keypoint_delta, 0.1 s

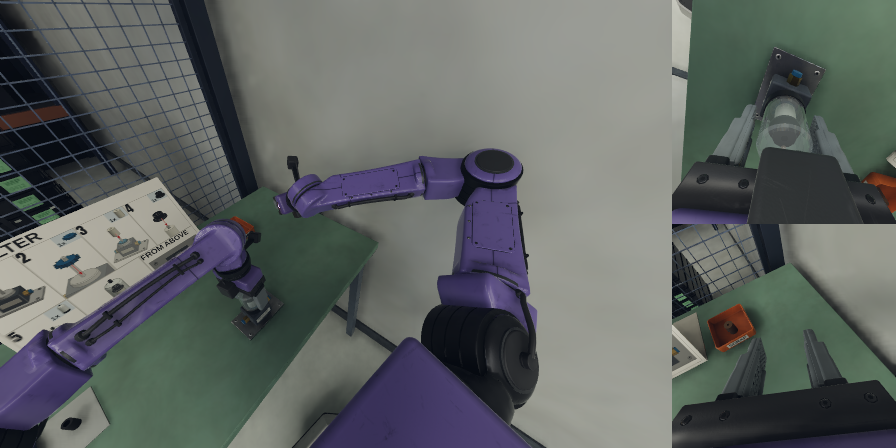R -147 409 523, -45 59 68, 83 0 55, 44. L -214 522 278, 0 100 0, -91 0 41, 62. Base. Camera 612, 0 69 72, 100 0 0

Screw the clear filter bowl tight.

R500500500 L500499500497501445505501556 B500500500
